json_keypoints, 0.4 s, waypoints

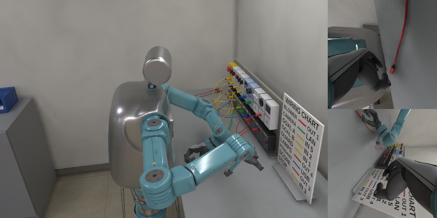R 441 -341 228, 67 0 -74, -1 100 0, 15, tips 17 26 106, 17 68 108, 6 43 74. L 222 -60 37, -51 -43 -74, 64 -77 0, 12, tips 18 -28 107, 17 -65 108, 7 -44 74. Base. Camera 70 -1213 921, 4 90 -44, 99 -9 -9
{"right": {"points": [360.7, -341.6, 317.4, 441.3, -358.3, 228.4, 441.2, -323.7, 228.5], "thumb": [17.3, 25.9, 106.2], "index": [17.2, 67.9, 107.7], "middle": [6.1, 43.0, 73.8]}, "left": {"points": [283.7, -8.5, 125.6, 232.1, -72.4, 36.7, 211.9, -48.2, 36.6], "thumb": [17.9, -28.1, 106.6], "index": [17.4, -65.4, 107.5], "middle": [6.7, -43.8, 74.5]}, "base": [0.0, 0.0, 0.000]}

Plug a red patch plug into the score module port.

{"right": {"points": [360.6, -341.6, 317.5, 441.3, -358.4, 228.6, 441.1, -323.6, 228.6], "thumb": [17.2, 25.8, 106.3], "index": [17.4, 68.0, 107.6], "middle": [6.1, 43.3, 73.2]}, "left": {"points": [284.9, -9.3, 89.7, 233.0, -72.9, 0.7, 212.9, -48.6, 0.6], "thumb": [18.2, -27.8, 106.4], "index": [17.2, -65.3, 107.5], "middle": [6.7, -43.9, 74.6]}}
